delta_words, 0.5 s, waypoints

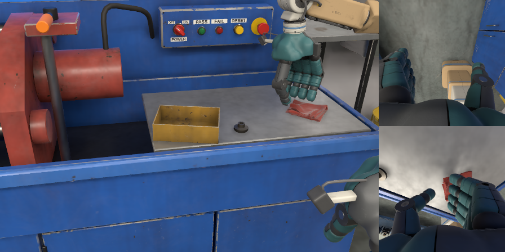R 303 425 1023, 10 99 -4, 73 -4 69, 34, tips 0 -31 180, 43 29 183, 14 29 183, -14 29 183, -43 29 183. L 246 407 349, 0 100 0, -20 0 98, 156, tips 0 97 180, 43 -93 183, 14 -93 183, -14 -93 183, -43 -93 183. Camera 495, 0 46 89, 100 -1 0

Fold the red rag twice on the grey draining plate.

R left 145 down 6 near 89 tipaway 2 ccw 22 tipleft 6 open 1t500500500i500500500m500500500r500500500l500500500 L left 1 down 1 tipaway 0
